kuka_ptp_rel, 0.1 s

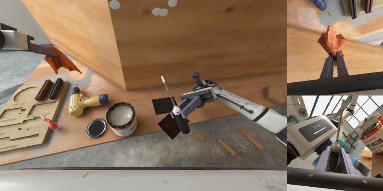R joints 47 47 -64 85 -18 100 -47, 302 -122 1066, -66 73 20, 35 53 -77, 32. L joints 115 82 -101 108 77 -58 -153, 571 423 1142, 75 -4 -66, 6 100 2, 10. Torso joints 402. Base. Head 0 51. Camera 146 0 1364, 62 0 -78, 0 -100 0

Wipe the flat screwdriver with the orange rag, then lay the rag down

R: GRIP(0.4)
L: PTP_REL {A1 -1.44, A2 -0.99, A3 -0.12, A4 -3.54, A5 -1.50, A6 1.33, A7 0.99}
L: GRIP(5.5)
